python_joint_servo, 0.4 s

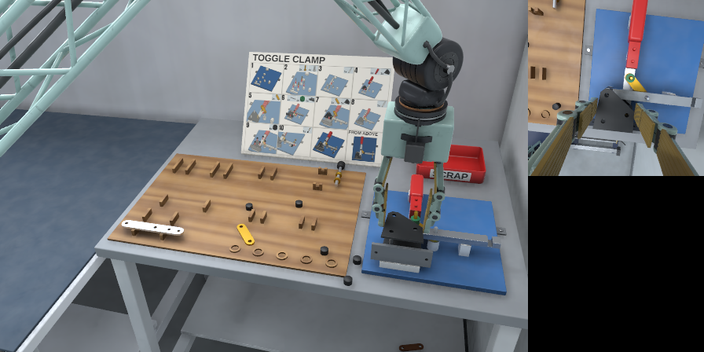R joints 78 50 85 1 46 -45, 212 -873 100, 1 1 -100, -56 -83 -1, 77. Torso joints 154. Base. Camera -472 -406 744, 81 -20 -55, -28 -96 -6
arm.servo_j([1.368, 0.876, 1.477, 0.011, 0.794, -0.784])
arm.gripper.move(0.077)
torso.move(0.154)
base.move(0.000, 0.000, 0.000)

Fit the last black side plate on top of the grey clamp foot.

arm.servo_j([1.367, 0.876, 1.479, 0.003, 0.788, -0.777])
arm.gripper.move(0.067)
